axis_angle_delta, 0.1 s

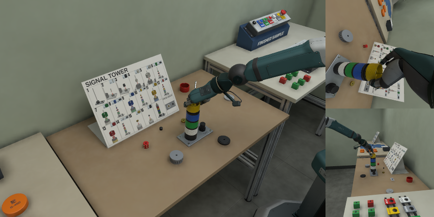R 473 -453 194, -9 -56 -82, 99 -16 0, 33, tips 15 13 124, 15 78 125, 7 44 63. Base. Camera 954 272 827, -34 -72 -61, -91 42 1

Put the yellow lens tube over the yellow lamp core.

position: -0.1 0.0 -0.2; rotation: -0.49 0.35 -0.80 0.2; gripper: 1.8; thumb: 0.1 1.5 -0.2; index: 0.2 -1.6 -0.3; middle: 0.0 0.0 0.0
base: 0.0 0.0 0.0
